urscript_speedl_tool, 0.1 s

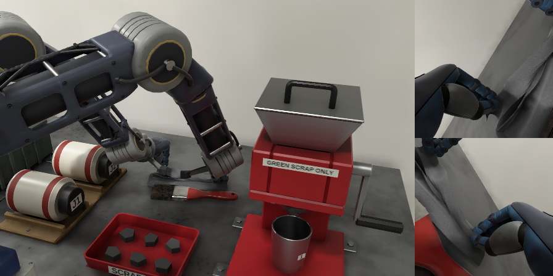R 27 556 866, 3 96 27, -2 -27 96, 0, tips 13 35 103, 18 46 106, 3 44 104, -11 40 102. L -118 543 920, 5 92 38, -41 37 -84, 0, tips 13 -30 105, 18 -42 105, 3 -42 105, -11 -38 102. Camera 580, 0 45 89, 100 -1 0

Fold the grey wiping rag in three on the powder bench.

speedl(in_tool([0.000, 0.000, 0.000, 0.00, 0.00, 0.00]), a=5) # right
rq_move(255) # right
set_thumb([0.000, 0.000, 0.000]) # right
set_index([0.000, 0.000, 0.000]) # right
set_middle([0.000, 0.000, 0.000]) # right
set_ring([0.000, 0.000, 0.000]) # right
speedl(in_tool([-0.002, -0.022, 0.039, 0.15, -0.05, -0.01]), a=5) # left
rq_move(255) # left
set_thumb([0.000, 0.000, 0.000]) # left
set_index([0.000, 0.000, 0.000]) # left
set_middle([0.000, 0.000, 0.000]) # left
set_ring([0.000, 0.000, 0.000]) # left
